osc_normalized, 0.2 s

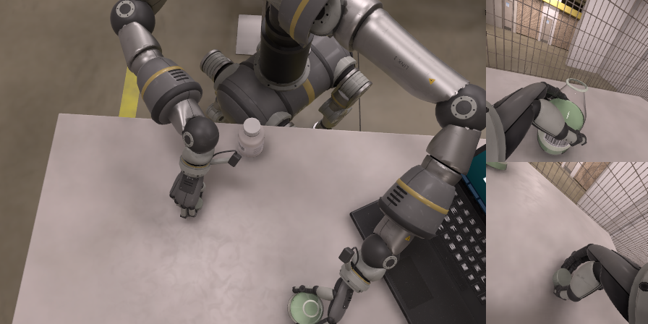R 597 270 14, 0 0 -100, 89 45 0, 28, tips 13 18 105, 20 59 105, 5 59 105, -8 34 56, -18 33 51. L 581 596 54, 68 -53 -50, -62 -79 0, 58, tips 14 -2 106, 17 -71 105, 3 -73 105, -11 -75 102, -24 -72 91. Camera 685 528 1012, -22 -25 -94, -75 66 1

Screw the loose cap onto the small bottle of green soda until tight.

[0.000, 0.000, 0.000, 0.000, 0.000, 0.000, 0.69, 0.000, -0.009, 0.000, 0.000, -0.010, 0.000, 0.000, -0.004, -0.002, 0.000, 0.000, 0.000, 0.000, 0.000, 0.000, 0.000, 0.000, 0.000, 0.000, 0.000, 0.000, 0.00, 0.000, -0.013, -0.007, 0.000, 0.015, -0.007, -0.003, 0.010, -0.003, 0.000, 0.000, 0.000, 0.002, 0.013, 0.001]
